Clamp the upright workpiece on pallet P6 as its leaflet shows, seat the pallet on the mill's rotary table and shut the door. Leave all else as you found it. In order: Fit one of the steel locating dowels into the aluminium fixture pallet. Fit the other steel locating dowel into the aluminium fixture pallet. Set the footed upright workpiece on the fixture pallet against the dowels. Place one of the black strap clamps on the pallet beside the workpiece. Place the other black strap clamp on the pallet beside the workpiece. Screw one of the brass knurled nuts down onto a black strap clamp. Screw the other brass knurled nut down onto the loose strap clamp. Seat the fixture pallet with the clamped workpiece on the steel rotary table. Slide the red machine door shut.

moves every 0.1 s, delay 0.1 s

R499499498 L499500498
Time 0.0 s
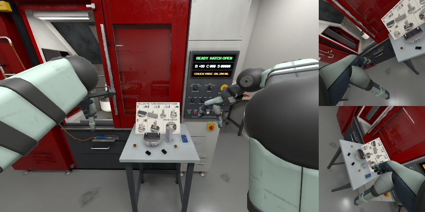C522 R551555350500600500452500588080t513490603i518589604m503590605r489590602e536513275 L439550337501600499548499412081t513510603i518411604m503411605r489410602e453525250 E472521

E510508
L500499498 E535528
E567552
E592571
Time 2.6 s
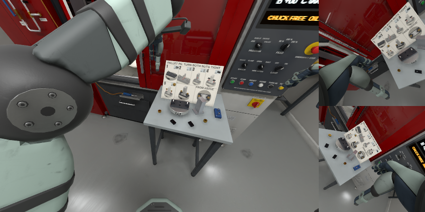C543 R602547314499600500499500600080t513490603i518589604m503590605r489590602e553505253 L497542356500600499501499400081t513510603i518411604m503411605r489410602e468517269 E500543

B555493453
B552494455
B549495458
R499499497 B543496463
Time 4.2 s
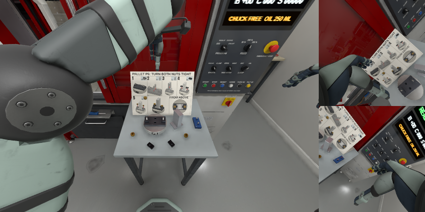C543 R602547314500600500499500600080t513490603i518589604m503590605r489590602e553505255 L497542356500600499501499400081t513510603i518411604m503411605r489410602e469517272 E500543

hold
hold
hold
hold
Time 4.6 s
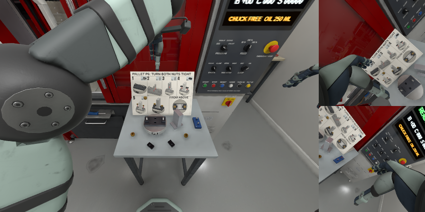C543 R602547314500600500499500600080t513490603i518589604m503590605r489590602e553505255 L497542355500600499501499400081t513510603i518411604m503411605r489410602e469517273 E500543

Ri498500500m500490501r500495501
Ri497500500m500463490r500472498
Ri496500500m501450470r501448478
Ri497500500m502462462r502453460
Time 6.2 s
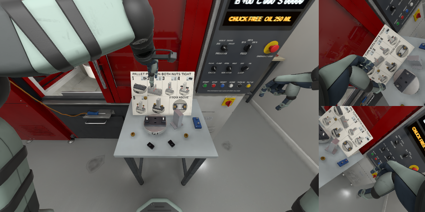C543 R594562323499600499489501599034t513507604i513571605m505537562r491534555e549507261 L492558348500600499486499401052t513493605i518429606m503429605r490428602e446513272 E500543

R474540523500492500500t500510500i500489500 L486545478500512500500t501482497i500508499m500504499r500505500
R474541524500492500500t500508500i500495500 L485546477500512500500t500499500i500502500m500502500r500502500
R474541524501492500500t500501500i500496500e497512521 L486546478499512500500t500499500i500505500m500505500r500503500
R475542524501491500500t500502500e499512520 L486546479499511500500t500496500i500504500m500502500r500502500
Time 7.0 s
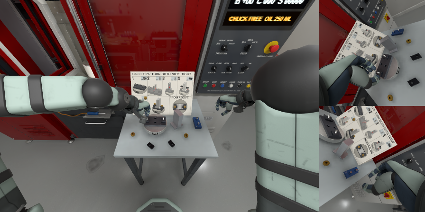C543 R573598344500600499465501594013t513521604i513557605m505536562r491534555e544519280 L481597331500600500454500411024t513476603i518441605m504437605r490436602e415523276 E500543

R480544519500493500500t500499500i500501500 L489546483500510499500
R483543516500494500500 L492545486500508500500
R487540513501494500500 L494541489500507500500
R491535509501495500500 L496535492500506500500
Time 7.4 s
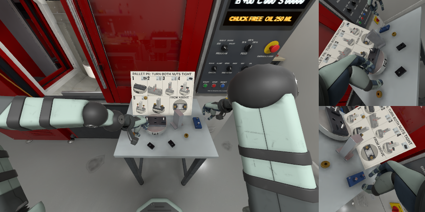C543 R565616351500600499456501590014t513520604i513558605m505536562r491534555e544528290 L478616325500600500443500418036t513485604i518437605m503436605r490436602e407533280 E500543

R493529506500496500500 L496528493500504500500
R494523504 L497522494500503500500
R496517503501498500500 L498516495500503500500
R497510502 L499510497
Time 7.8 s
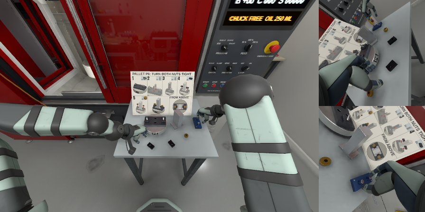C544 R562628354500600500452501588014t513520604i513558605m505536562r491534555e545536296 L476628322500600500438500422036t513485604i518437605m503436605r490436602e404541284 E500543

R499505500 L499505498
R500501499e498505503 L500501499
hold
hold
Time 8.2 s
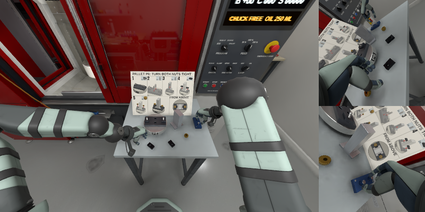C543 R562630355500600500451500587014t513520604i513558605m505536562r491534555e545538298 L476630322500600500437500422036t513485604i518437605m503436605r490436602e404543285 E500543

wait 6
R500499498 L501499498
hold
hold
hold
R501502501
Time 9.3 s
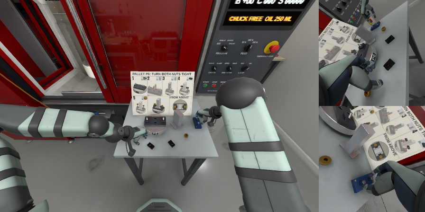C543 R562630355500600500451500587014t513520604i513558605m505536562r491534555e544538298 L476630322500600500437500422036t513485604i518437605m503436605r490436602e404543285 E500543

R502506502500500499500
R502510502
R501512501
R501512500
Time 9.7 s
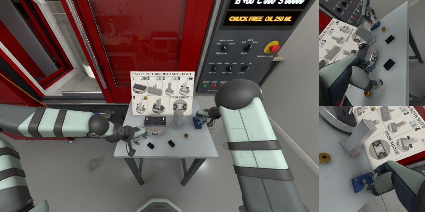C543 R562633356501600500451501587014t513520604i513558605m505536562r491534555e545540299 L476630322500600500437500422036t513485604i518437605m503436605r490436602e404543285 E500543

R501510499
R500507499
R500504499
R500501499
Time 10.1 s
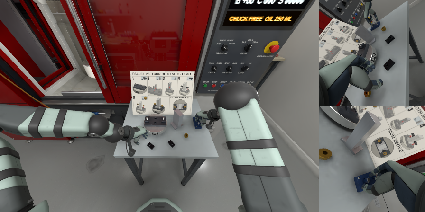C543 R562637356501600500451500587014t513520604i513558605m505536562r491534555e546543301 L476630322500600500437500422036t513485604i518437605m503436605r490436602e404543285 E500543

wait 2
Rt500503500i500498500
Rt500505500i500496500
hold
Rt500504500i500496500
Rt500503500i500496500
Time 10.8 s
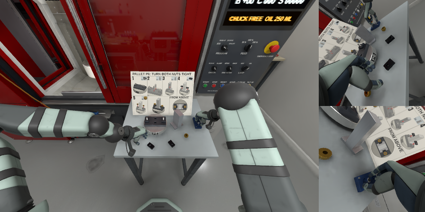C543 R562637356501600500451500587009t513524604i513555605m505536562r491534555e546543301 L476630322500600500437500422036t513485604i518437605m503436605r490436602e404543285 E500543

Rt500504500i500496500
Ri500496500
Rt500504500i500496500
Rt500504500i501495500
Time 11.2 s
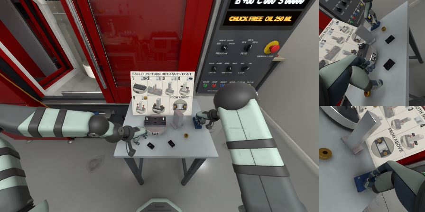C543 R562637356501600500451500587003t513528604i513551605m505536562r491534555e546543301 L476630322500600500437500422036t513485604i518437605m503436605r490436602e404543285 E500543

Rt500502499i500498499
Rt500506498i501494498m500500499r500500499
Rt501510496i502490496m500500497r500500497
Rt501511496i502490496
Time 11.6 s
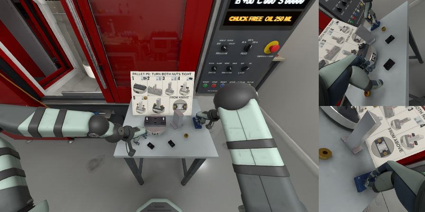C543 R562637356501600500451500587002t513529604i513550605m505537562r491534555e546543301 L476630322500600500437500422036t513485604i518437605m503436605r490436602e404543285 E500543

Ri502489496m500500497
Rt501508498i501491497m500500497r500500498
Rt501505499i500495499r500500498
Rt501504499i500496499m500500497r500500498
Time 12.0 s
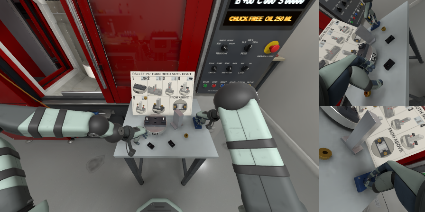C544 R562637356501600500451500587001t513530604i514549605m505537558r491534552e546543301 L476630322500600500437500422036t513485604i518437605m503436605r490436602e404543285 E500543

R500497499r500501498
R500492499
R500485499
R500478498
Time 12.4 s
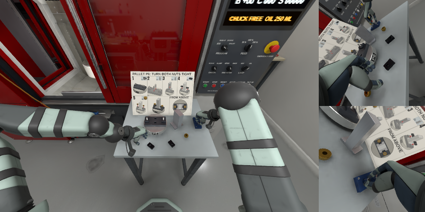C544 R562636356501600500451500587001t513529604i513550605m505537556r491535550e546542300 L476630322500600500437500422036t513485604i518437605m503436605r490436602e404543285 E500543

R496473496
R490469492500499500500
R480470485
R469474479e481472474
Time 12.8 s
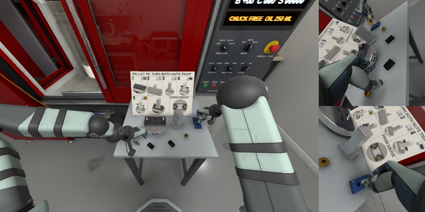C544 R560626355501600500451500587001t513529604i513550605m505537555r491535549e543536296 L476630322500600500437500422036t513485604i518437605m503436605r490436602e404543285 E500543

R460479477500499500500e485468468
R456483479500498500500m500500501e489471468
R453488484499498500500e490478472
R450491491499498500500e492484477
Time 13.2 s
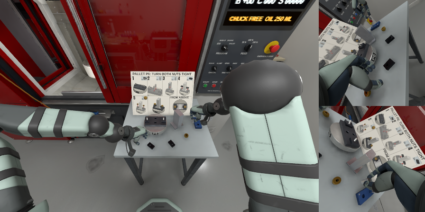C543 R545617347501600501449500586001t513529604i513550605m505537556r491535549e536523284 L476630322500600500437500422036t513485604i518437605m503436605r490436602e404543285 E500543

R448495498e496489484
R448497502500498501500e499494491
R448498506500498501500e502498499
R449500508500498500500e503502505
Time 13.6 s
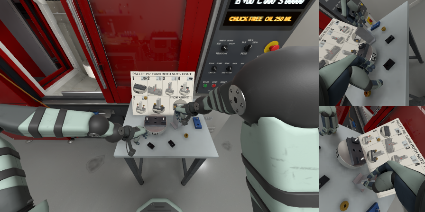C543 R524614345501600500447501585001t513529604i513550605m505537556r491535549e534518276 L476630322500600500437500422036t513485604i518437605m503436605r490436602e404543285 E500543

R452502510e504507511
R456504513500498501500e502512516
R464506516e503515521
R473509518e506518524
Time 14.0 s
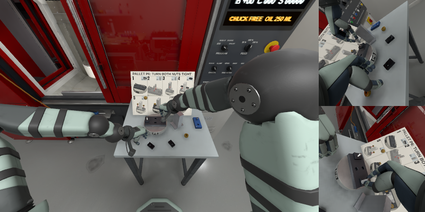C543 R504615349501600499445501583001t513529604i513550605m505537556r491535549e535520279 L476630322500600500437500422036t513485604i518437605m503436605r490436602e404543285 E500543

R482510518e505519522
R489509515e500517517
R493506511
R496503506
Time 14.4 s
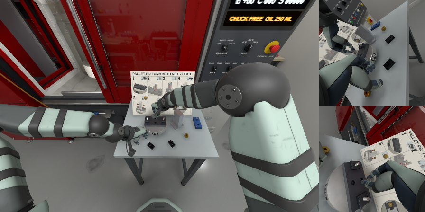C544 R495619357501600499444501583001t513529604i513550605m505537556r491535549e536527287 L476630322500600500437500422036t513485604i518437605m503436605r490436602e404543285 E500543

R499501503501500500500
hold
hold
hold
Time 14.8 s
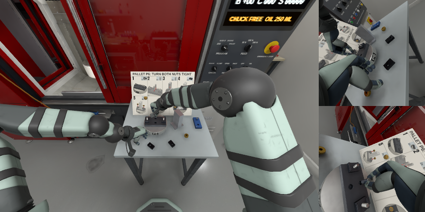C543 R493620359501600500444501583001t513529604i513550605m505537556r491535549e535529289 L476630322500600500437500422036t513485604i518437605m503436605r490436602e404543285 E500543

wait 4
R501500498
R501503499
R501505499
R502505499501500500500
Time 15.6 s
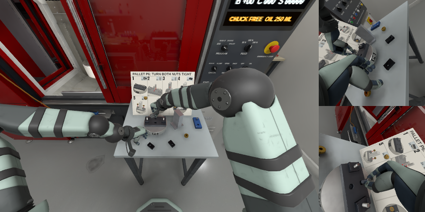C543 R493621359501600500444501583001t513529604i513550605m505537556r491535549e535529289 L476630322500600500437500422036t513485604i518437605m503436605r490436602e404543285 E500543

R502505499
R501505499
R501505499e506506506
R501505499e509506507
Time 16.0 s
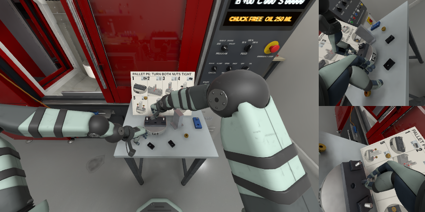C543 R493624359501600501444500583001t513529604i513550605m505537556r491535549e535531290 L476630322500600500437500422036t513485604i518437605m503436605r490436602e404543285 E500543

R501505499
R501503499 L501499499
R501503499
R501503498
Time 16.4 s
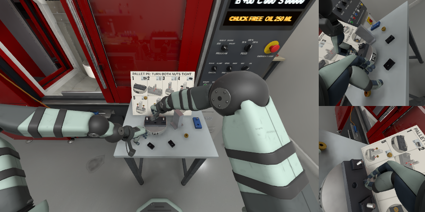C543 R493626359501600500444500583001t513529604i513550605m505537556r491535549e537532292 L476630322500600500437500422036t513485604i518437605m503436605r490436602e404543285 E500543

R501503499
hold
hold
Rt501506498i500494498m500500499
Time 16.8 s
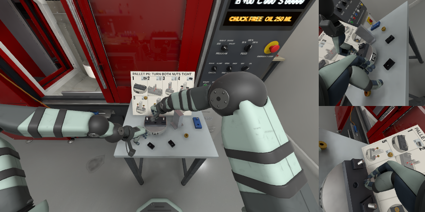C543 R493626359501600501444500583001t513529604i513549605m505537556r491535549e537532292 L476630322500600500437500422036t513485604i518437605m503436605r490436602e404543285 E500543

Rt501508498i501493498r500501499
Rt501504499i501496499
Rt499500500i500501500m500500501r500499500
R501500499t500499500m500500501r500499501
Ri500501500
Rt500499500i500501500
Rt500499500i500502500
Rt500495500i500505500
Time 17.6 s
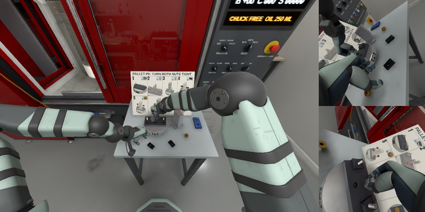C543 R493627359501600500444500583004t513527604i514551605m505537556r491535550e536533292 L476630322500600500437500422036t513485604i518437605m503436605r490436602e404543285 E500543

Rt499493500i499507500m500500502r500499503
Rr500499504
Rr500499504
Rm500500502r500500503
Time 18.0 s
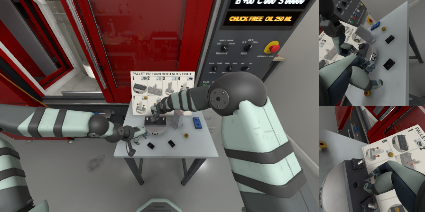C543 R493627359501600500444500583013t513521604i513557605m505537558r491534552e536533292 L476630322500600500437500422036t513485604i518437605m503436605r490436602e404543285 E500543

Ri500501500
Rm500500502
Rm500500502r500500501
R501494499
R501485498m500500502
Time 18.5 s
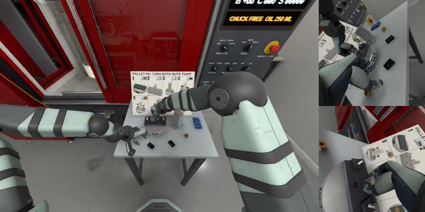C543 R493627359501600500444500583015t512520604i513559605m505537561r491534555e536532292 L476630322500600500437500422036t513485604i518437605m503436605r490436602e404543285 E500543

R504476499
R509470500
R520469501
R534473502500501500500
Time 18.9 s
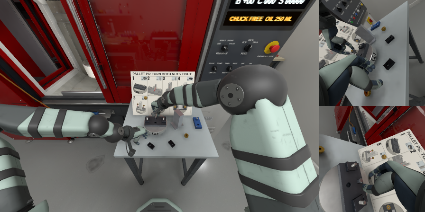C543 R496617359501600501444500583015t512520604i513559605m505537562r491534556e538528289 L476630322500600500437500422036t513485604i518437605m503436605r490436602e404543285 E500543

R547479504
R554484505499502500500
R556489505
R558492505500502500500
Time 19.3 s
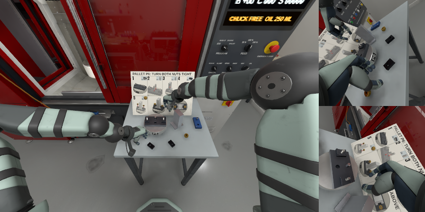C543 R514609362501600500446500584015t512520604i513559605m505537562r491534556e549522285 L476630322500600500437500422036t513485604i518437605m503436605r490436602e404543285 E500543

R558495505
R557498504500502500500
R556503505
R557508505499502500500
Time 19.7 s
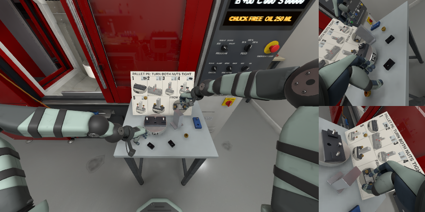C543 R538607364500600500448500585015t512520604i513559605m505537562r491534556e563522284 L476630322500600500437500422036t513485604i518437605m503436605r490436602e404543285 E500543

R551517504
R541526503
R529531502
R518532501
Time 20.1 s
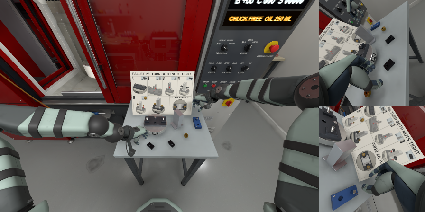C543 R557616366500600499449501586015t512520604i513559605m505537562r491534556e573527286 L476630322500600500437500422036t513485604i518437605m503436605r490436602e404543285 E500543

R510528500
R506523499
R505516499
R503510499
